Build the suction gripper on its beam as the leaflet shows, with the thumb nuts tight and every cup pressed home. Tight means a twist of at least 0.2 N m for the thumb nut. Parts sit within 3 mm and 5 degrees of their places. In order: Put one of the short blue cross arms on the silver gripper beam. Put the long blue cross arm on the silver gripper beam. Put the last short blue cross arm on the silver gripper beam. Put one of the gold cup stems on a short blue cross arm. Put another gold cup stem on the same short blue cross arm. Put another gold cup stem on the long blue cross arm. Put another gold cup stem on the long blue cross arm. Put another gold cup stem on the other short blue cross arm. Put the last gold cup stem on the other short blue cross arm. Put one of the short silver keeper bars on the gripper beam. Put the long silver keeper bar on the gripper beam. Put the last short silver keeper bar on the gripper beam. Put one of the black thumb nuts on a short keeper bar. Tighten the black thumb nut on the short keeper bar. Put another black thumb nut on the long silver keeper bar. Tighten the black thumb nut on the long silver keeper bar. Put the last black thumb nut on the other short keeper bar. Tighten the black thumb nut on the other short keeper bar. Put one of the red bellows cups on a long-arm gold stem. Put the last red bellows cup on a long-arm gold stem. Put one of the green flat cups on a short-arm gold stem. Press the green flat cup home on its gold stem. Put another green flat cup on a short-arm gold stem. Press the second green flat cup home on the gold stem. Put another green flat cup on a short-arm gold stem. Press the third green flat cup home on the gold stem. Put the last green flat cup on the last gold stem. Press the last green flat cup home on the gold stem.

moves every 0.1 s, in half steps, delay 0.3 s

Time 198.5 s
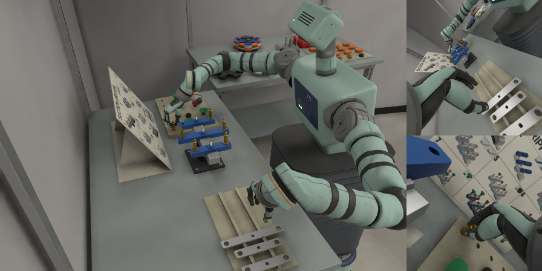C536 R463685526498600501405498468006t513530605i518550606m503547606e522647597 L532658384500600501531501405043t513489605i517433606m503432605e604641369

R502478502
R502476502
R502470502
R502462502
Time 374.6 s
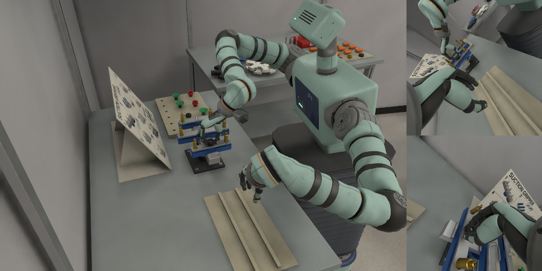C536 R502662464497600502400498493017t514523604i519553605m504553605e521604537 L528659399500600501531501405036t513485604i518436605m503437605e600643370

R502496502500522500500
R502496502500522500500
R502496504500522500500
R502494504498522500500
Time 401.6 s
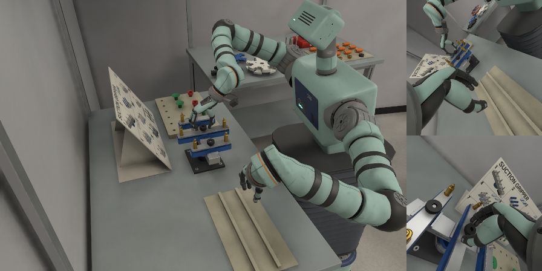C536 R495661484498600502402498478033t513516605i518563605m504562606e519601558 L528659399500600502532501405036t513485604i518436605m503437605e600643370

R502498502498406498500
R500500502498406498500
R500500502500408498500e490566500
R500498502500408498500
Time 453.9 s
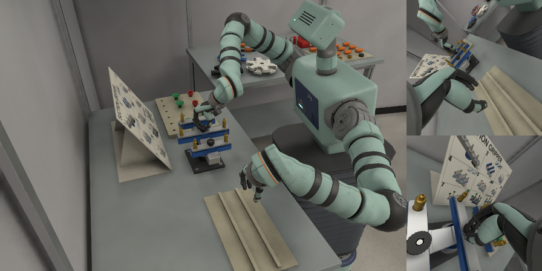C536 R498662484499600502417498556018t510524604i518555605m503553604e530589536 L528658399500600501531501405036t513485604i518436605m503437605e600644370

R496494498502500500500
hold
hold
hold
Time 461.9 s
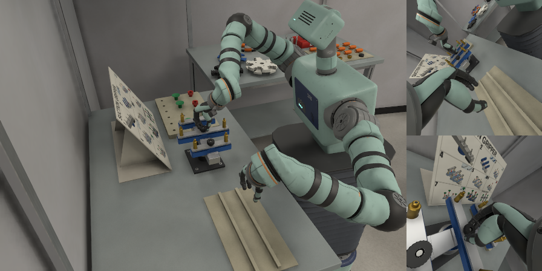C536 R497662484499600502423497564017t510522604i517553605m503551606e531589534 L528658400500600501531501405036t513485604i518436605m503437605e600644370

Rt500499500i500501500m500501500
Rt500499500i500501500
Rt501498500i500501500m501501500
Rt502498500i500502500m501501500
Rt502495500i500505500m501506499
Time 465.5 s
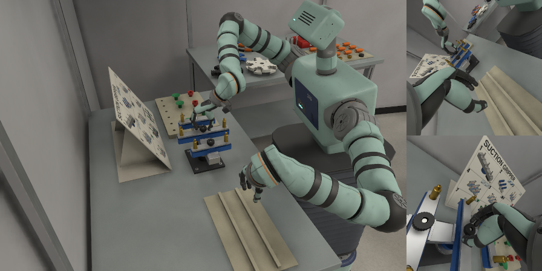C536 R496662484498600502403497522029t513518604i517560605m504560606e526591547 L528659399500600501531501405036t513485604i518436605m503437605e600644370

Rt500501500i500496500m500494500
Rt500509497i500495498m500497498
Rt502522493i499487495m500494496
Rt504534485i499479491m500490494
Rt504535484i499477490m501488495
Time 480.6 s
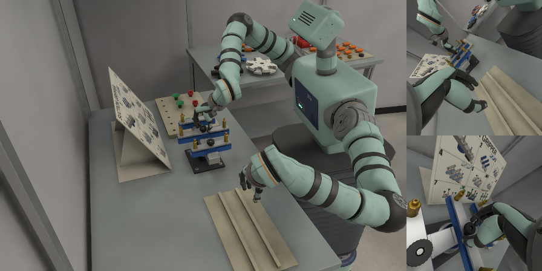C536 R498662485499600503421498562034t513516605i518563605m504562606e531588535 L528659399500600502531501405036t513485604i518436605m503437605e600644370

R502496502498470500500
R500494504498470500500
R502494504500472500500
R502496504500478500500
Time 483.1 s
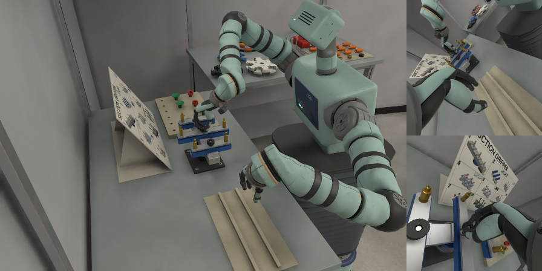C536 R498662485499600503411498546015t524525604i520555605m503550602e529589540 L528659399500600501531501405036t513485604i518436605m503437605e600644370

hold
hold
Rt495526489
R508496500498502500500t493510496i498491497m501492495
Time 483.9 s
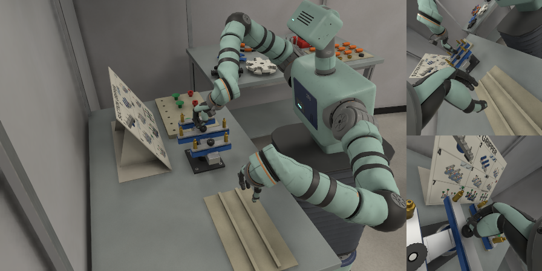C536 R497662486499600503423498563000t527548595i519549603m504545600e531588535 L527659400500600501531501405036t513485604i518436605m503437605e600644370

Rt499483506i501504500m500504501
Rt496480505i500506500m500507501
R502500504t488478504i499508500m500511502
Rt485481503i499509501m500512503
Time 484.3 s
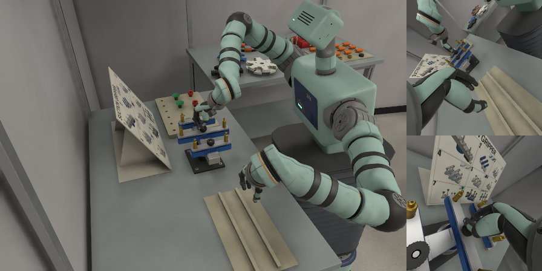C536 R498662485499600503423498564003t533537599i520556605m503551601e532588534 L528659399500600502532501405036t513485604i518436605m503437605e600644370

Rt488493502i498503501m500505503
Rt491501500i498498500
R502496502t495502500i498498500m500500501
R502490502t497501500m500501500
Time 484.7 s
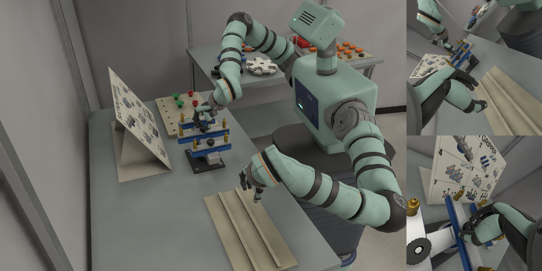C536 R498662485499600502423498564034t523516604i520564605m503561604e532588535 L528659399500600501532501405036t513485604i518436605m503437605e600644370

R502482502
R502470504t499500500
R502456504
R502442508
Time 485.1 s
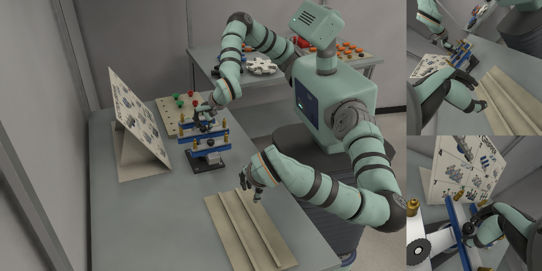C536 R498661485499600502423498564035t514515605i518563605m503563606e532588535 L528659399500600502531501405036t513485604i518436605m503437605e600644370

R502438514500498500500
R503452520500490500500
R501472526500478500500
R499486526500472500500e479506549
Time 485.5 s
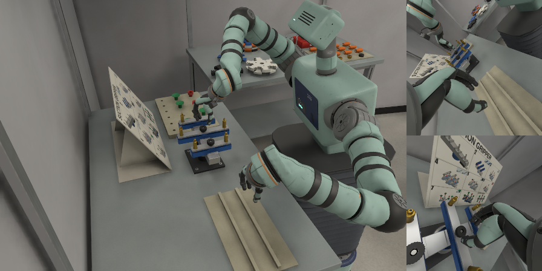C536 R498653485499600502423498564035t513515605i517563605m503564605e534584537 L528659399500600501531501405036t513485604i518436605m503437605e600644370

R499494522500468500500
R499498524500466500500
R501498528500466500500
R501500530500466500500
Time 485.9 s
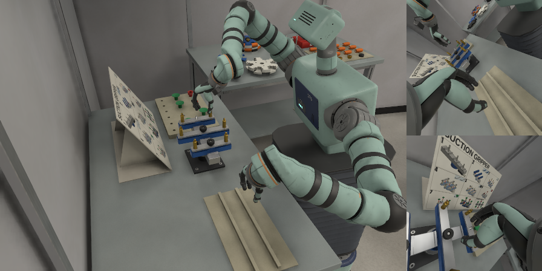C536 R498646490499600502415498552035t513515605i517563605m503564605e534581546 L528659399500600502531501405036t513485604i518436605m503437605e600644370

R501500532500466500500
R501500534500466500500
R501500534500466500500
R501500532500468500500
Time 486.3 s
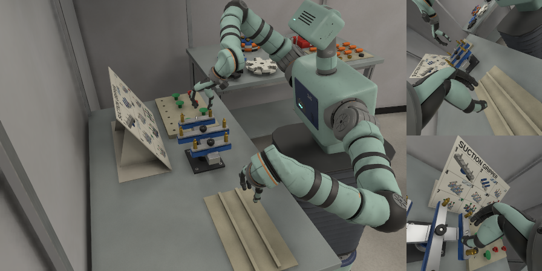C536 R496646496498600502403498524035t513515605i517563605m503564605e529585562 L528659399500600502531502405036t513485604i518436605m503437605e600644370

R501498532500468500500
R501498532500466500500
R501498532500466500500
R501500532500466500500
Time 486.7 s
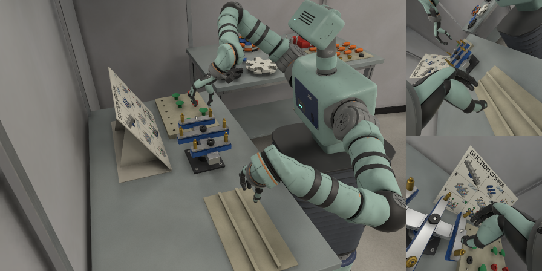C536 R495647503497600502400497499036t513515605i517563605m503564605e527590576 L528659399500600502531501405036t513485604i518436605m503437605e600644370

R501500532500466498500
R501500534500466498500
R501500534500466500500
R501500532500466500500
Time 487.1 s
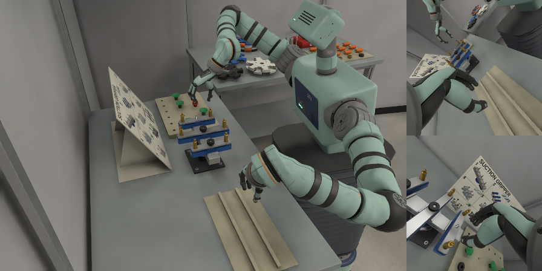C536 R495647509497600501404497472036t513515605i517563605m503564605e528597590 L528659399500600502531501405036t513485604i518436605m503437605e600644370

R501500532500468500500
R501500534500468500500
R501500534500466500500
R501500530500466500500
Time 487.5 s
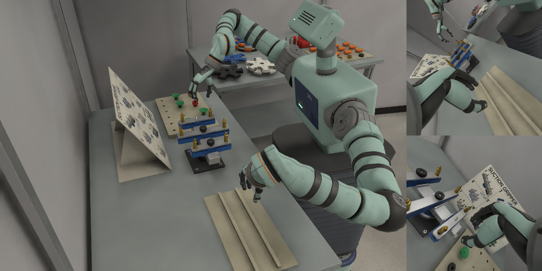C536 R494647516497600500414497449036t513515605i517563605m503564605e531603601 L528659399500600502531501405036t513485604i518436605m503437605e600644370

R501500528500466498500
R501502528500466498500
R501504526500466500500
R501506524500466500500
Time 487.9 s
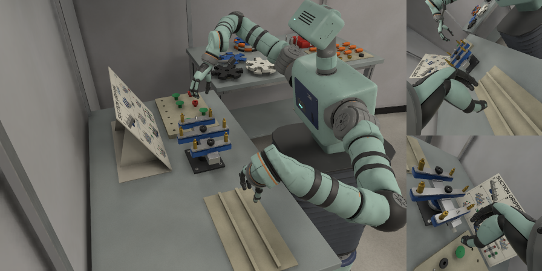C536 R493648521496600500428497431036t513515605i517563605m503564605e535607607 L528658399500600501531501405036t513485604i518436605m503437605e600644370

R501504522500466500500
R501504520500466500500
R500504518500466500500
R500506518502466500500
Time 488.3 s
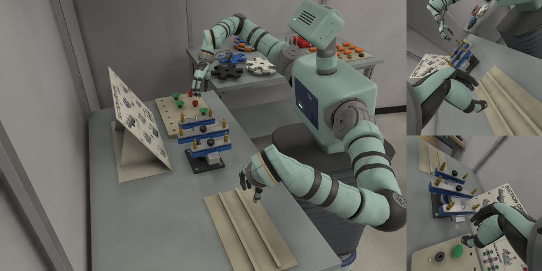C536 R493649526497600499448497414036t513515605i517563605m503564605e538611612 L528658399500600501531501405036t513485604i518436605m503437605e600644370

R501510520502468500500
R501526526500478500500
R501546534500490500500
R503558528
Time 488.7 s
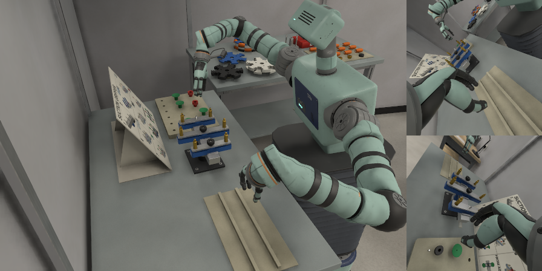C536 R492651529498600498472498404036t513515605i517563605m503564605e538614614 L528658399500600501531501405036t513485604i518436605m503437605e600644370

R502562518
R502564508
R502564500
R502558498
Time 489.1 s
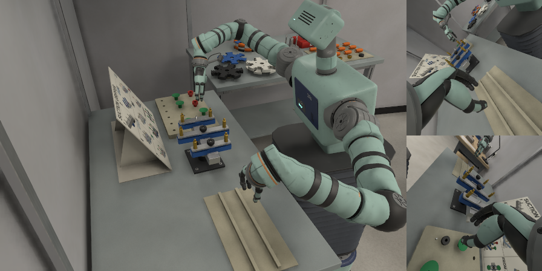C536 R492660535498600498483498402036t513515605i517563605m503564605e540618617 L528658400500600501531501405036t513485604i518436605m503437605e600644370

R502550502e492514496
R502538502
R502526500
R500522500
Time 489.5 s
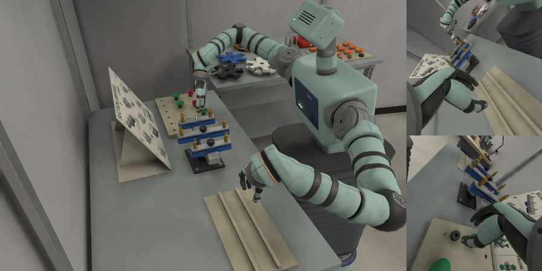C536 R492676535498600498483498402036t513515605i517563605m503564605e539624618 L528659399500600501531501405036t513485604i518436605m503437605e600644370

R500520502
R502520502
R502520502
R502518502
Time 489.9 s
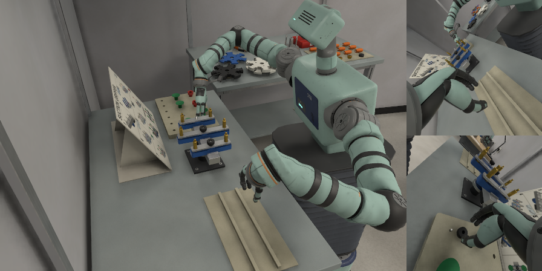C536 R492683535498600498483498402036t513515605i517563605m503564605e538626617 L528658399500600501531501405036t513485604i518436605m503437605e600644370

R502512500
R502504500
hold
R502498502
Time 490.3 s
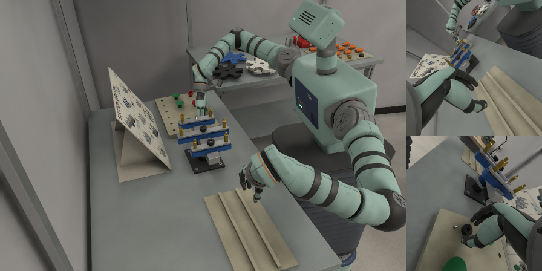C536 R492688536498600498483498402036t513515605i517563605m503564605e538628617 L528658400500600501531501405036t513485604i518436605m503437605e600644370

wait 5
R500498498
hold
hold
R502496502
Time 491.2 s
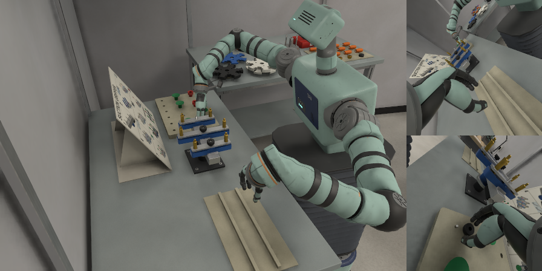C536 R492688536498600498483498402036t513515605i517563605m503564605e538628617 L528658399500600501531501405036t513485604i518436605m503437605e600644370

hold
R504498502
R504500502
R504500504
R504500504
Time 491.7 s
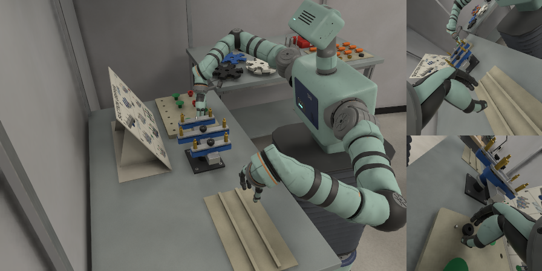C536 R492688535498600498483498402036t513515605i517563605m503564605e538628617 L528658399500600501531501405036t513485604i518436605m503437605e600644370

R504500502
hold
hold
Rt500507500i500495500m500495500
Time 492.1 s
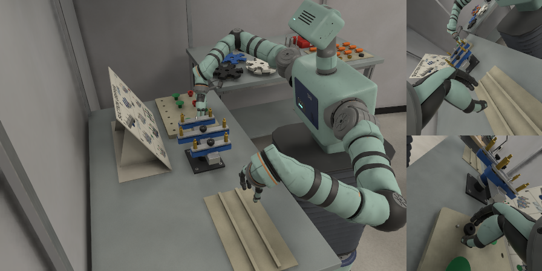C536 R492689536498600498483498402036t513515605i517563605m503564605e538628618 L528658399500600501531501405036t513485604i518436605m503437605e600644370

Rt500508500i501496500m500496500
Rt501508500i501496500m500496500
Rt501505500i500496500m500496500
Ri500496500m500496500
Rt500502500i499496500m500496500
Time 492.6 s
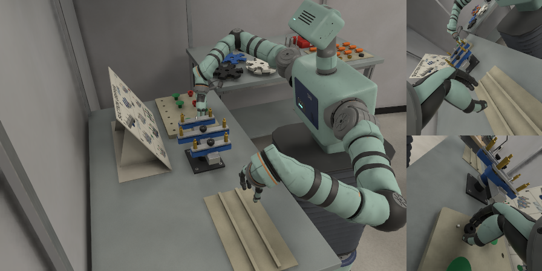C536 R492689536498600498483498402025t513522605i518559605m503560605e538628618 L528658399500600501531501405036t513485604i518436605m503437605e600644370

Rt500504500i500496500m501495500
Rt500507499i499495500
Ri500494499m501494499
Ri500494498m500494497
Rt499507499i500495499m500494498
Ri500496499
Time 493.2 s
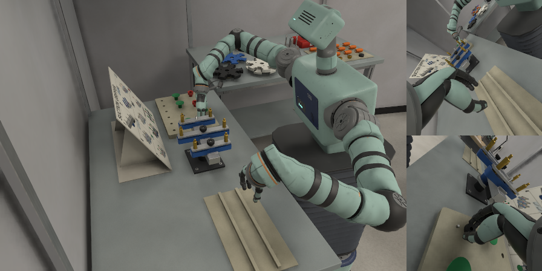C536 R492689536498600498483498402020t514523605i518556606m504556606e538628618 L528658399500600501531501405036t513485604i518436605m503437605e600644370

hold
R502494500
R502488500
R502482500
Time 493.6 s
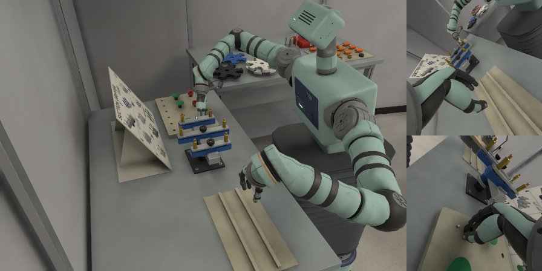C536 R492689536498600498483498402020t513522606i518555606m504554606e538628618 L528658399500600501531501405036t513485604i518436605m503437605e600644370

R500478502
R500472502
R502464502
R502450502
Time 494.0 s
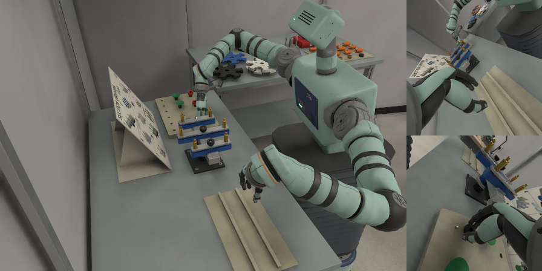C536 R492687536498600498483498402020t513522606i518554606m504554606e538627618 L528658399500600501531501405036t513485604i518436605m503437605e600644370

R502438502
R502428500
R502418498
R500412498
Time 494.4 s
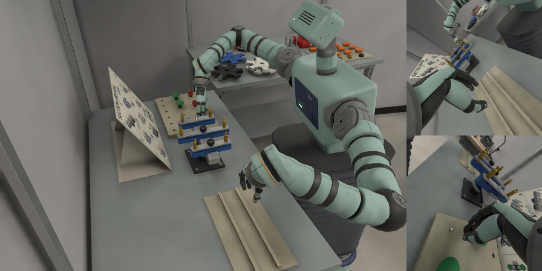C536 R492679536498600498483498402020t513522606i518554606m504554606e539625618 L528658400500600501531501405036t513485604i518436605m503437605e600644370

R500410494500498500500e496470488
R500416482500496500500e485472478
R497428472500492500500
R497450468500482500500
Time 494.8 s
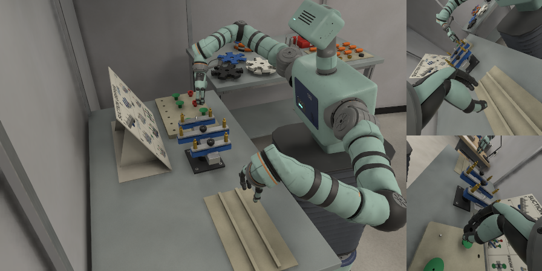C536 R492660535498600498483498402020t513522606i518554606m504554606e540617617 L528658399500600501531501405036t513485604i518436605m503437605e600644370

R497466466500470500500
R497480464500466500500
R497488462500466500500
R495492458500466500500
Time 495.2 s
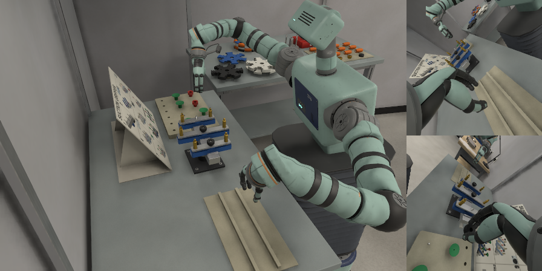C536 R491647529498600498494498400020t513522606i518554606m504554606e534614610 L528658399500600501532501405036t513485604i518436605m503437605e600644370

R495494454498468500500
R495496452498468500500
R495496450500466502500
R497498452500466502500
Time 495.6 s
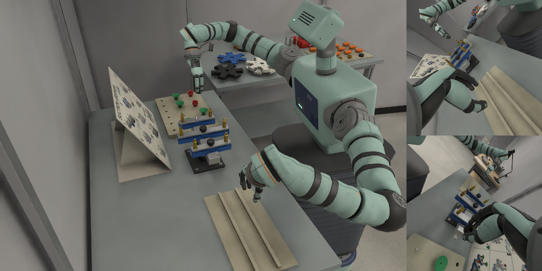C536 R490644519499600498520498402020t513522606i518554606m504554606e525616599 L528658399500600501531501405036t513485604i518436605m503437605e600644370

R499500456500468500500
R497500464500470500500
R497502474500472502500e481520448
R499516478500484502500e483534460
